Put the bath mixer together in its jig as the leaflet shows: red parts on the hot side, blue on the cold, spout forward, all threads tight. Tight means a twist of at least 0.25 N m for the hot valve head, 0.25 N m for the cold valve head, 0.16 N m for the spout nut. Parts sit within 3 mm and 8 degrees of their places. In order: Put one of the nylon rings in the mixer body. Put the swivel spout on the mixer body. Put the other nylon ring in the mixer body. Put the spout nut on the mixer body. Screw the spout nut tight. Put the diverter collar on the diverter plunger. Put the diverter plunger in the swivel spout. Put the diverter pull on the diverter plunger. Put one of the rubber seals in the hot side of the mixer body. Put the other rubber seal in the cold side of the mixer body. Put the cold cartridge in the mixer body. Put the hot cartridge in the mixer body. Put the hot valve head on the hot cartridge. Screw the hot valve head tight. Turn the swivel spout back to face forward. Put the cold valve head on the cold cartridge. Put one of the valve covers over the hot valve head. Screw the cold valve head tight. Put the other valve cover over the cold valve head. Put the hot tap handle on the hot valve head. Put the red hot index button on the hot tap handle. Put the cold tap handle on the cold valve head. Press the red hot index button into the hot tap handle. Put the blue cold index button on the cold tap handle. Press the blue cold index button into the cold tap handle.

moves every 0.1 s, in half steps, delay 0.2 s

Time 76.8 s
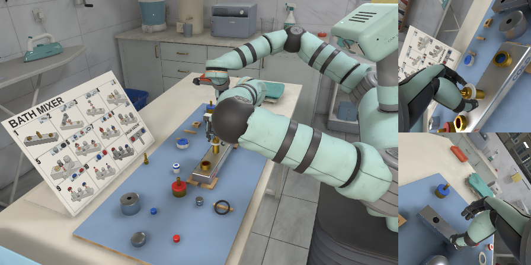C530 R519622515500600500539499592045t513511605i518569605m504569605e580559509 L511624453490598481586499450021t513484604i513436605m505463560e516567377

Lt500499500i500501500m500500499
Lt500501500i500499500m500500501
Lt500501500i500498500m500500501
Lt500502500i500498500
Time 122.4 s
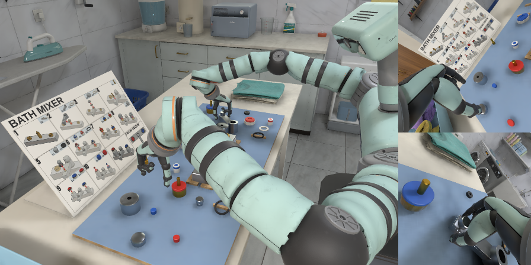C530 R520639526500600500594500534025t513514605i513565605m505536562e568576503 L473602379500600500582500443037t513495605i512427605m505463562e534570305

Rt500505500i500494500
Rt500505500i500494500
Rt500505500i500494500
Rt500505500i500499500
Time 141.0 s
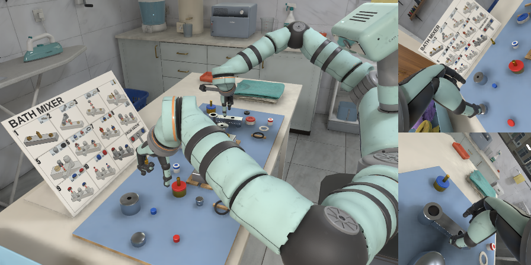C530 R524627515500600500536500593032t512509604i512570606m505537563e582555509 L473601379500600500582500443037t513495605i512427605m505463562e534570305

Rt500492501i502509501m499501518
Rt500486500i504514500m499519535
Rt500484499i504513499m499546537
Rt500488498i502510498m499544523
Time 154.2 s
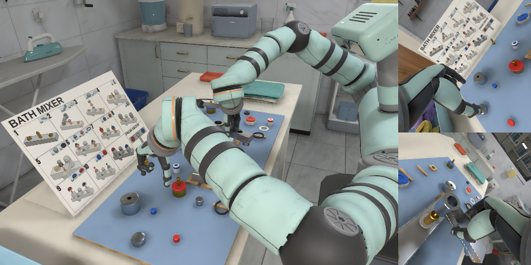C530 R521612448499600501536499593020t517522604i513557605m503555605e568548469 L473602379500600500582500443037t513495605i512427605m505463562e533570305

R502504501
R504506501
R504504501
R504500501t499532486m501491497
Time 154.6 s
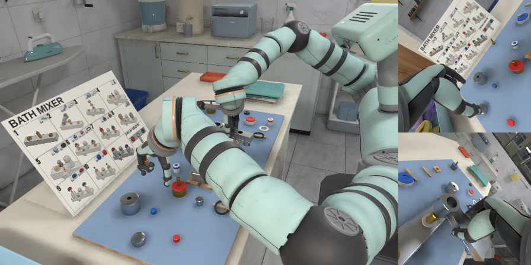C530 R520614448499600501532500595021t515522605i513557605m503555605e568548470 L473602379500600500582500443037t513495605i512427605m505463562e533570305

R504498501
hold
hold
R501496502499494496500
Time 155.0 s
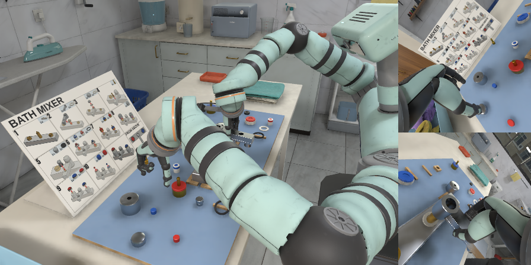C530 R521615448499600501532500595021t512522604i513557605m503556606e568549470 L473602379500600500582500443037t513495605i512427605m505463562e533570305

R499496502498490491500
R500498500t501531486m501489495
R502502499
R504504501
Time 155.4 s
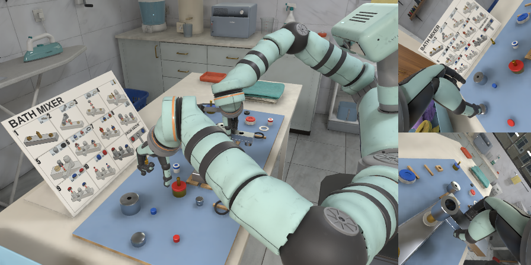C530 R520615448502600500528499596022t511522604i513557605m503556606e567549470 L473602379500600500582500443037t513495605i512427605m505463562e533570305

R504504501
R502504501t505532486m501489496
R502504501
hold
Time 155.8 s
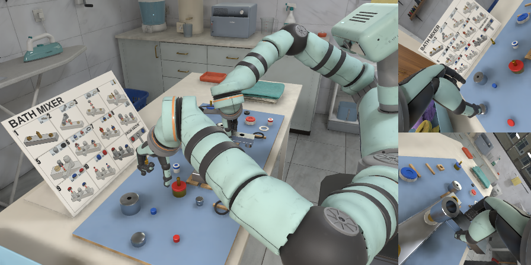C530 R520617448503600500528499596022t508522604i513555605m503556605e567550470 L473602379500600500582500443037t513495605i512427605m505463562e533570305

hold
hold
R501494502
R501490502499500498500t506532486
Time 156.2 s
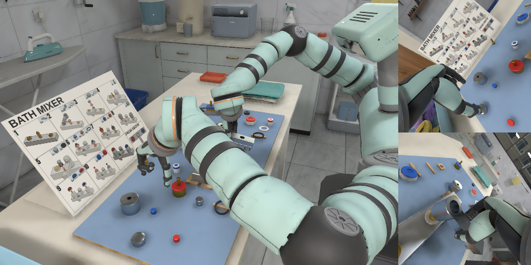C530 R520618448502600500528499596022t508522604i513556605m503556605e567551470 L473602379500600500582500443037t513495605i512427605m505463562e533570306

R501490502497504495500
R503492503497510491500
R503494503497512489500
R501492504497512489500
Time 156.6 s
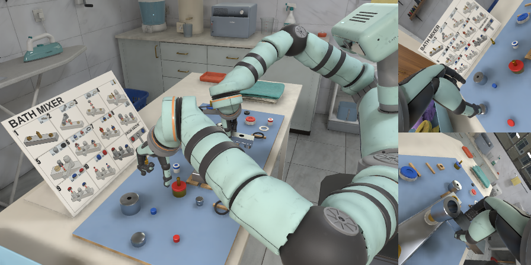C530 R520617448504600499529500596022t508522604i513555605m503556605e567550469 L473602379500600500582500443037t513495605i512427605m505463562e533570306

R501492504497512489500t507532486
R501492502497510491500
R502494501498506493500
R504496501501502498500
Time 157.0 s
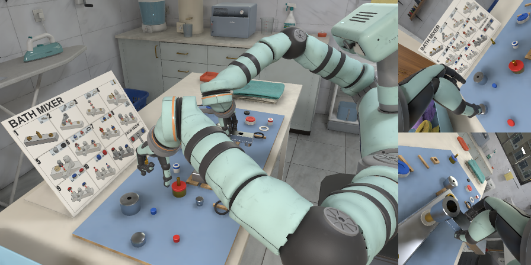C530 R520616448513599496538499592022t509521604i513556605m503556605e565552466 L473602379500600500582500443037t513495605i512427605m505463562e533570305

hold
hold
hold
hold
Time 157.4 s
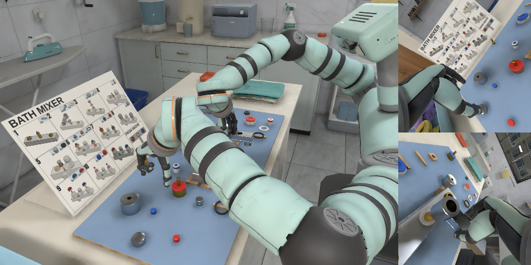C530 R519616448516599495540498591022t510521604i513555605m503556605e565553465 L473602379500600500582500443037t513495605i512427605m505463562e533570305

hold
R505494504
hold
R506496502
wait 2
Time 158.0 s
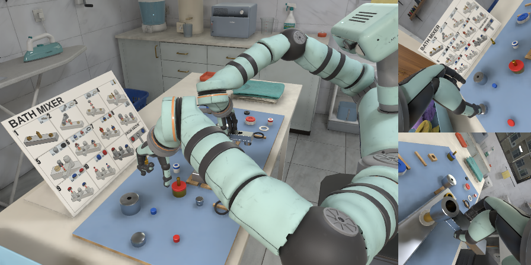C530 R519616449516599495540498592022t509521604i513555605m503556605e565552465 L473602379500600500582500443037t513495605i512427605m505463562e533570305

R506498502501500504500t507533486i503477490m500490496
R506500500504500507500
R506500500506500508500i500479491
R502502499504500507500i493485494
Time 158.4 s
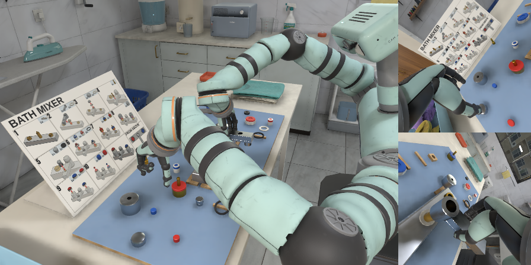C530 R520616449514599496540498592022t510521604i517555605m503556605e565552466 L473602379500600500582500443037t513495605i512427605m505463562e533570305

R501504498503500505500
R502506501t507533486i495482493
R504506501i497480492
R505506504
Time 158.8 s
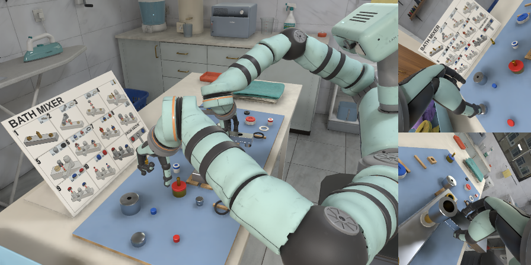C530 R520617448509600499541497591022t510522604i521556605m502557605e565552466 L473602379500600500582500443037t513495605i512427605m505463562e533570305

R503506503
R502506501t508533486
hold
R502498501
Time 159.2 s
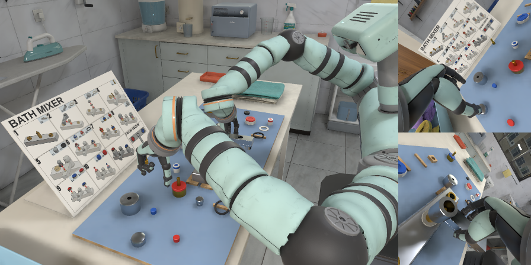C530 R520620448509600499541497591022t510522604i522555605m502557606e564554467 L473601379500600500582500443037t513495605i512427605m505463562e533570306

hold
hold
R501502502t509533486i495479492
R502506501
R502508501
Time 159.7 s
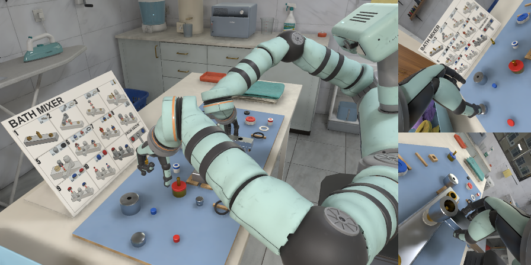C530 R520620448509600499541497591022t511522604i522555605m502557606e564554467 L473602379500600500582500443037t513495605i512427605m505463562e533570306

R503508503
R503506503
R503506503
R503506503e493516504
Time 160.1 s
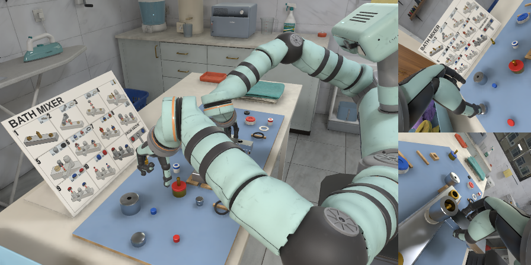C530 R520623448509600499540497591022t512522604i521556605m502557606e564556467 L473602379500600500582500443037t513495605i512427605m505463562e533570306

R503504503t509533486i496478491
R504506501
R504506501
R502506501
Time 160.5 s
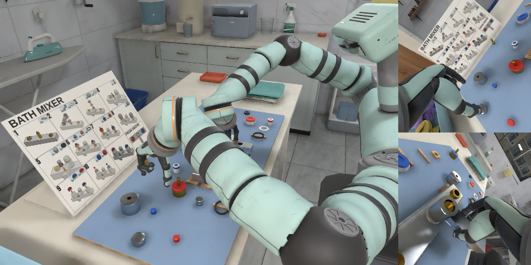C530 R520625448509600499540497591022t512522604i521555605m502557606e563557468 L473602379500600500582500443037t513495605i512427605m505463562e533570306

R502506501
hold
hold
Rt509533485i495477490
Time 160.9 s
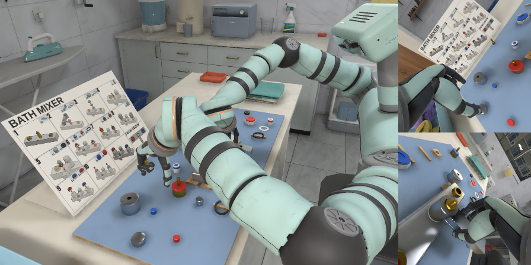C530 R520627448509600499541497591022t513521604i522555605m502556605e562559468 L473601379500600500582500443037t513495605i512427605m505463562e533570306

hold
hold
hold
R501498502i492477490
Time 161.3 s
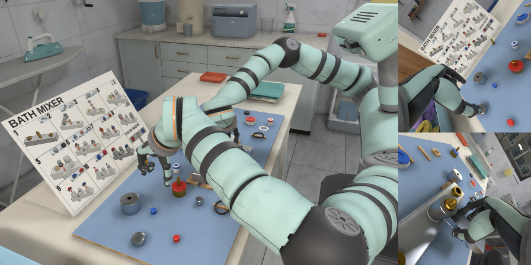C530 R521627448509600499541497591022t514521605i525555605m502556605e562559469 L474601379500600500582500443037t513495605i512427605m505463562e533570306

Rt506526491i492481492m501492497
Rt502509498i500494498m500497499
Rt500499500i508500500m500501500
Rt500499500i505501500m500502500
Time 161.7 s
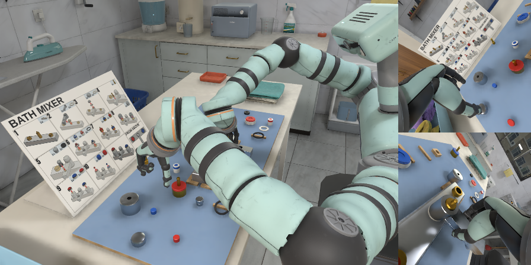C530 R520627448509600499540497591022t514521605i517555605m502556605e562559469 L473602379500600500582500443037t513495605i512427605m505463562e533570306

Rt501499500i503502500m500502500
Rt501499500i502502500m500503500
Rt500496500i500505500m500505500
Rt499491499i498510500m501510500
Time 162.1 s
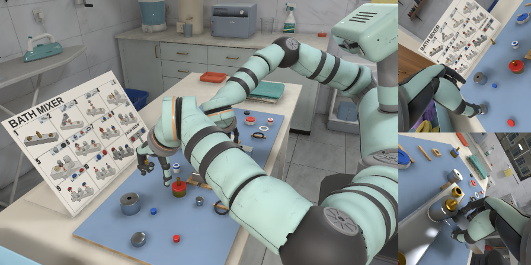C530 R520627448509600499541497591028t514518605i525558605m502559605e562559469 L473602379500600500582500443037t513495605i512427605m505463562e533570306

Rt499489500i496513500m501512500
Rt499492500i497509500
Ri496505500m500504500
hold
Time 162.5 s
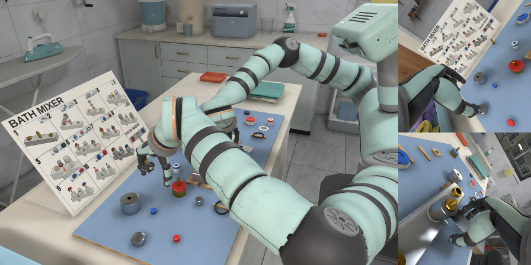C530 R521627448509600499541497591048t513509605i522569605m503569606e562559469 L473602379500600500582500443037t513495605i512427605m505463562e533570305

Ri497501500
hold
Rt500501500i499500500
Rt500501500
hold
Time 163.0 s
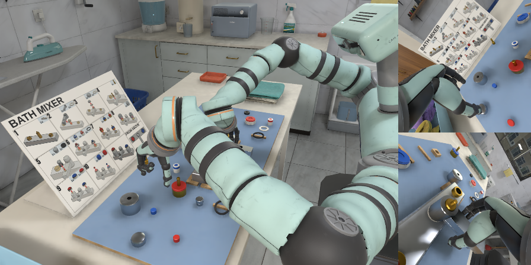C530 R520627448509600499541497591052t513507605i518572605m503572606e562559469 L473602379500600500582500443037t513495605i512427605m505463562e533570305

R504494501
R504476501
R505456504
R510452509
R514458517
R524472532499492502500
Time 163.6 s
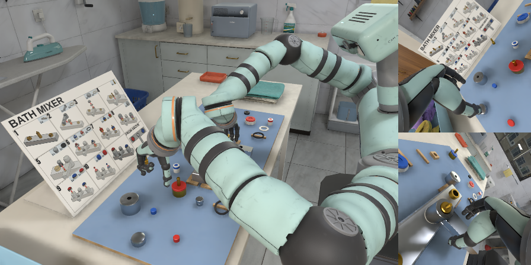C530 R521622448509600499541497591052t513507605i518572605m503572606e564556468 L473602379500600500582500443037t513495605i512427605m505463562e533570305

R533486545499486504500
R542496556499484504500
R548500564499484502500
R549502567499482502500
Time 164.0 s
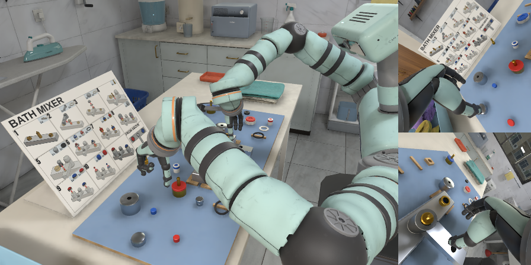C530 R525616455507600499535498593052t513507605i518572605m503572606e569549476 L473602379500600500582500443037t513495605i512427605m505463562e533570306

R549502569499482502500
R549502569499484502500
R549502569501484502500
R547502568501484502500e552500565
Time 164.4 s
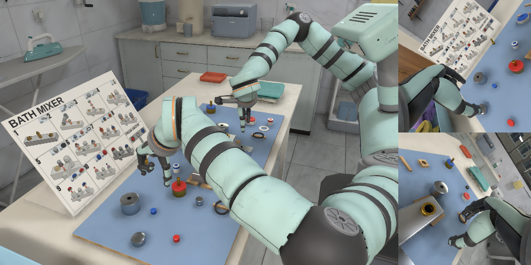C530 R535617469505600499522500597052t513507605i518572605m503572606e578545493 L473602379500600500582500443037t513495605i512427605m505463562e533570305

R547500568501484502500
R549500567501482502500
R550500565501484502500
R547506560501484502500
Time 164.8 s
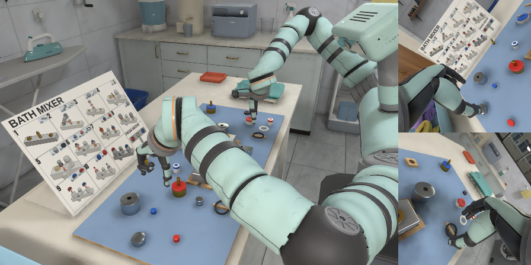C530 R545618484502600500509500600052t513507605i518572605m503572606e591544508 L473601379500600500582500443037t513495605i512427605m505463562e533570305

R542512556501484502500
R535522546500490500500
R527530535
R521536529
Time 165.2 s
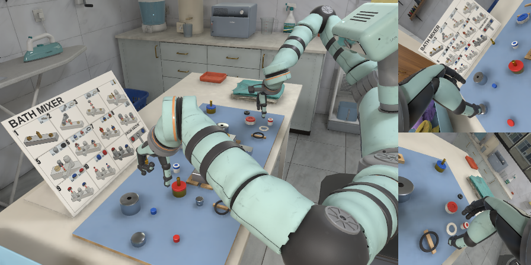C530 R555620498500600500496500600052t513507605i518572605m503572606e606545519 L473602379500600500582500443037t513495605i512427605m505463562e533570305

R517538522
R511524512
hold
hold
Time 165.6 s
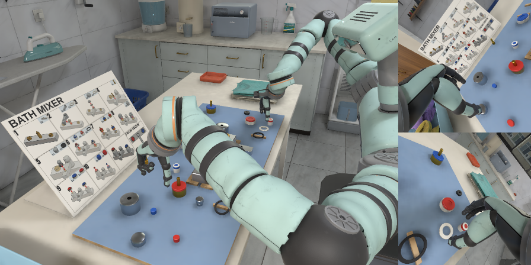C530 R559628504500600500495500600052t513507605i518572605m503572606e610550524 L473602379500600500582500443037t513495605i512427605m505463562e533570305

hold
hold
hold
R498498499
hold
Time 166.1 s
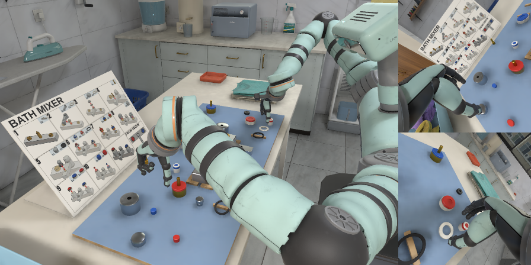C530 R560629505500600500495500600052t513507605i518572605m503572606e610551524 L473602379500600500582500443037t513495605i512427605m505463562e533570305

hold
R502496501
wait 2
Rt500498500i500502500m500496498
Rt500493500i498508500m501484491
Rt500487500i496513500m501468474
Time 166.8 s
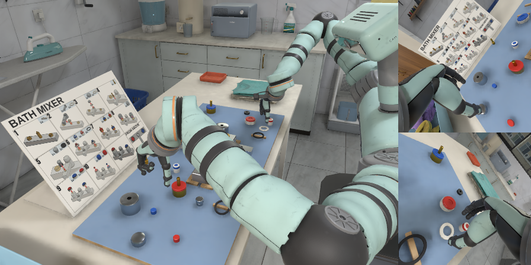C530 R559629505500600500495500600052t513507605i518572605m503571606e610551524 L473602379500600500582500443037t513495605i512427605m505463562e533570305

Rt500485499i496512499m502472467
Ri497509498m501484469
hold
hold
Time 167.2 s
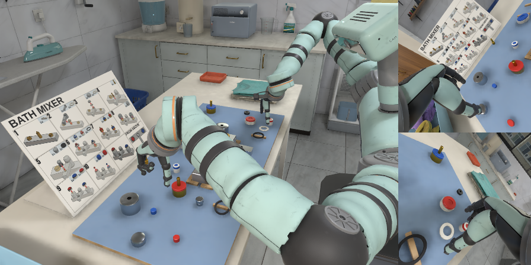C530 R559629505500600500495500600057t513493604i514586605m504539575e610551524 L473602379500600500582500443037t513495605i512427605m505463562e533570305

Rm500500497
R502498501t500506501i500497501
R502504501i500495501
R502508499t500507501i500493502
R502510499t500505500i500493500
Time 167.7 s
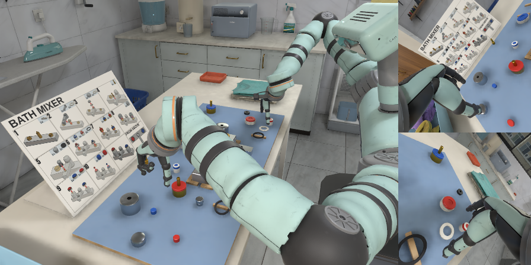C530 R559630505500600500495500600056t513493604i513587604m505537563e610551524 L473602379500600500582500443037t513495605i512427605m505463562e533570305

R502510499t500507500i500492500
R502510501t500511500i500489500
R502510501t500503500i500497500
R502514501t500514500i500486500m500500498
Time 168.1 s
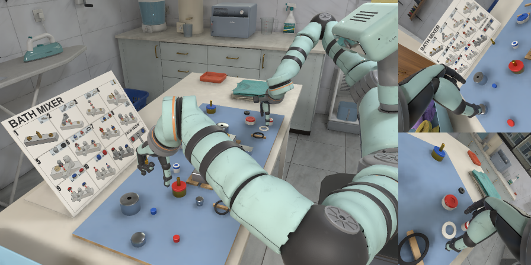C530 R559632505500600500495500600043t513502605i513577605m505537563e608552524 L473602379500600500582500443037t513495605i512427605m505463562e533570305

R502516501t500503500i500496500m500499500
R502516501t500502500i500497500
R502514501t500499500i500502500m500500501
R502514501
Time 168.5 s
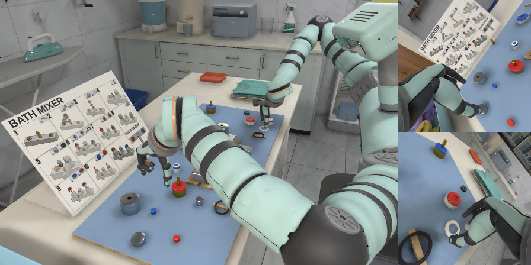C530 R559636505500600500495500600028t513511605i513567606m505536562e606554524 L473602379500600500582500443037t513495605i512427605m505463562e533570305

R502514499
hold
R504500501
hold
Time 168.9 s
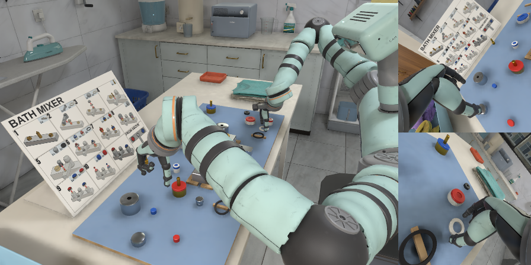C530 R559640505500600500495500600030t513510605i513568606m505537563e604555525 L473602379500600500582500443037t513495605i512427605m505463562e533570305

hold
hold
Rt500502500i500498500
R502498499t500508499i500492499m500500498
R502500499t500501500i500499500m500500499
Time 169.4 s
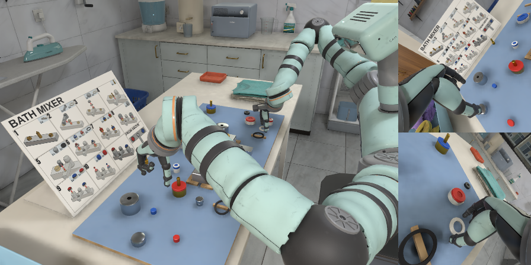C530 R559640505500600500495500600029t513511605i513568606m505537563e604556525 L473602379500600500582500443037t513495605i512427605m505463562e533570305

Rt500510499i500491499m500500499
Rt500499500i500501500m500500501
hold
Rt500496500i500504500
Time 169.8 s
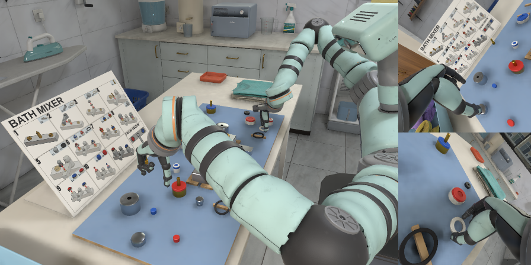C530 R559640505500600500495500600020t513517604i513562605m505537561e604556525 L473602379500600500582500443037t513495605i512427605m505463562e533570305

Ri500502500
Rt500499500
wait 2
R504500501
hold
R504500499
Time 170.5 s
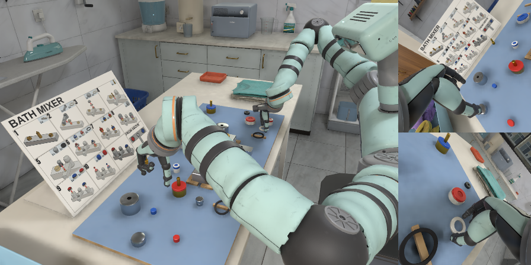C530 R559640505500600500495500600025t513513604i513565605m505537562e604556525 L473602379500600500582500443037t513495605i512427605m505463562e533570305

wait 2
Rt500503500i500497500
Rt500505500i500495500
Rt501515498i501486498m500500498
R502500501t501523494i502477494m500500497
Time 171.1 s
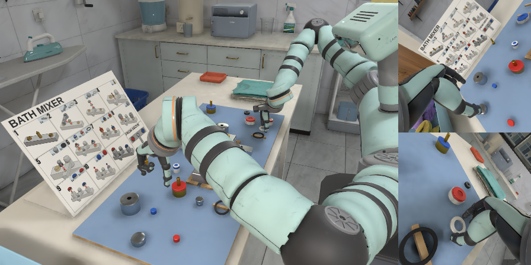C530 R559640505500600500495500600025t513514604i513566605m505537562e604556525 L473602379500600500582500443037t513495605i512427605m505463562e533570305

Rt501519495i502482495
Rt501509498i501491498m500500497
Rt500501500i500499500
Rt500496501i500504501m500500497
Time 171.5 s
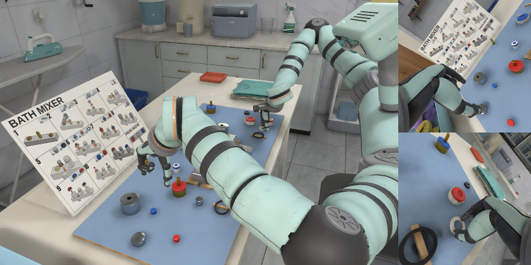C530 R559640504500600500495500600011t513523603i513557604m505537560e604556525 L473601379500600500582500443037t513495605i512427605m505463562e533570305

Rm500500499
Rm500500502
Rt500494501m500500503
hold
R502498501
R502494501m500500502
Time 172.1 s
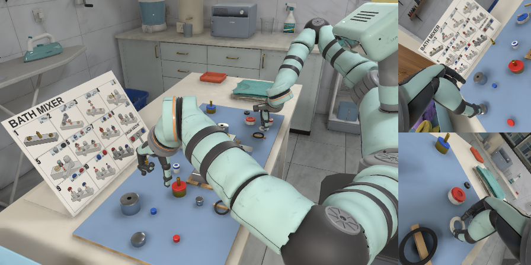C530 R559640504500600500495500600013t513522604i513559605m505537559e604556525 L473602379500600500582500443037t513495605i512427605m505463562e533570306

R502492501
R502490501t500498500i499501500m500500502
hold
R502494499m500500501
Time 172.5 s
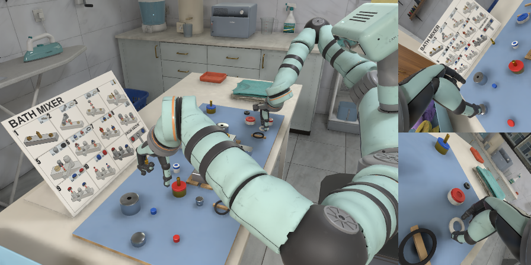C530 R559639505500600500495500600019t513517605i513561605m505537561e605555525 L473602379500600500582500443037t513495605i512427605m505463562e533570305

hold
R502498501
hold
hold
hold
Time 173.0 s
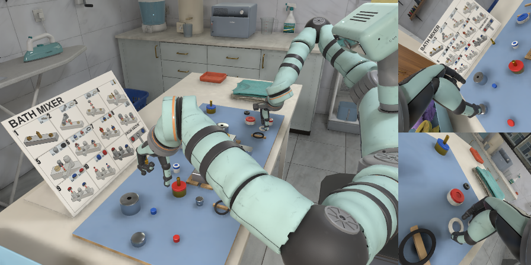C530 R559639505500600500495500600020t513516605i512562605m505536562e605555525 L473601379500600500582500443037t513495605i512427605m505463562e533570305

Rt500497501i500504501
Rt500489501i500513501
Rt500480500i500521500
Rt500478498i500521498
Rt500483497
Rt500491498
hold
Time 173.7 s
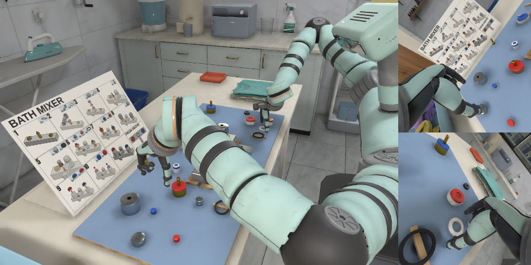C530 R559639505500600500495500600049t512498605i512583606m505536562e605555525 L473602379500600500582500443037t513495605i512427605m505463562e533570305

hold
Ri500501500
Rt500505502i500499501
Rt500510503i500495502
Rt500506501i500498501
Rt500505499i500495500
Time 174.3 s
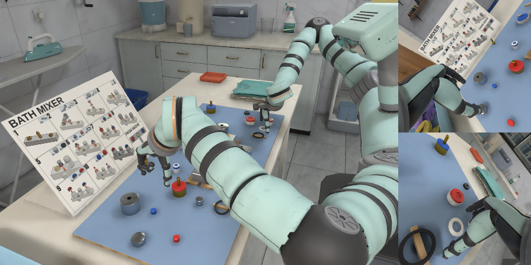C530 R559639505500600500495500600059t512490603i512588604m505536562e605555525 L473602379500600500582500443037t513495605i512427605m505463562e533570305

Ri500495499
Rt500501497
hold
Rt500508499i500495501
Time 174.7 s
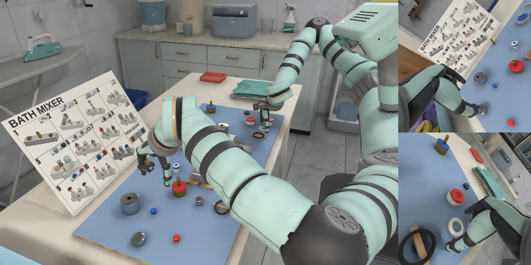C530 R559639505500600500495500600047t512499604i512581606m505536562e605555525 L473602379500600500582500443037t513495605i512427605m505463562e533570305

Rt501517499i501485502m500500497
Rt500502496i500498495m500500501
Rt500497494i500502493m500500501
Rt500494495i500505493
